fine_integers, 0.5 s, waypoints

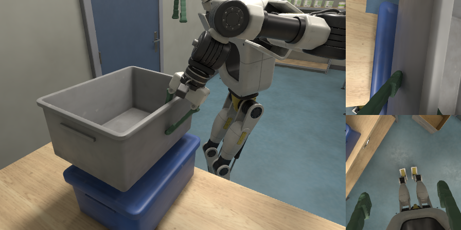R 355 37 548, 1 0 -100, 0 -100 0, 124. L 542 599 318, 42 -10 -90, 62 -69 37, 5. Camera 664 1146 680, -21 -84 -49, -97 24 1
35488,3661,54826,-31395,-35,-186,12400,54195,59870,31760,26193,10799,5193,476

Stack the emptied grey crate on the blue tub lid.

35386,3357,54121,-31439,13,-7,12400,52647,61502,27726,26171,10692,5031,0
